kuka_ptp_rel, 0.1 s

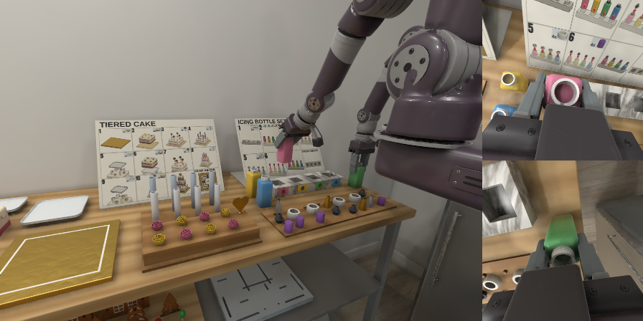R joints 3 46 28 85 1 21 -3, 469 -212 81, 0 0 -100, -1 -100 0, 44. L joints -10 -9 88 70 -145 14 154, 521 136 201, 69 1 -72, 2 -100 0, 48. Torso joints 837. Base. Camera -160 608 376, 87 -39 -29, -40 -92 3

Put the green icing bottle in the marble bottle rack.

R: PTP_REL {A1 0.00, A2 -1.04, A3 -0.06, A4 0.72, A5 -0.03, A6 0.36, A7 0.03}
R: GRIP(33.2)
L: PTP_REL {A1 0.11, A2 1.35, A3 0.95, A4 -2.11, A5 -0.73, A6 0.14, A7 0.66}
L: GRIP(38.2)
